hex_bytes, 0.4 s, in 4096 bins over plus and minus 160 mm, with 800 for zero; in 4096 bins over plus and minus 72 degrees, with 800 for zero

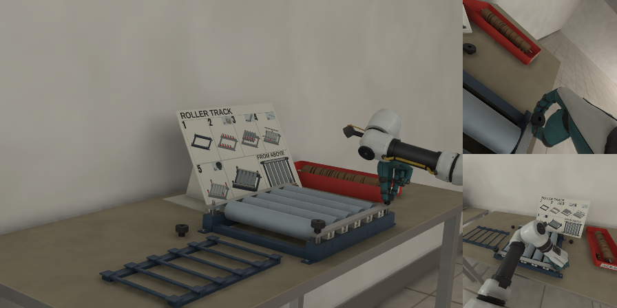R 435 444 1794, 0 100 0, 58 1 82, 23, tips 12 27 124, 24 63 125, 8 66 125, -10 41 57, -21 41 52. Base. Camera 532, 1 19 98, 100 -5 0

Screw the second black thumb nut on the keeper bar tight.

7FC7F78028018008BCEC08168047FC8008008008007F87F28028127F17FC80E7F3800800800
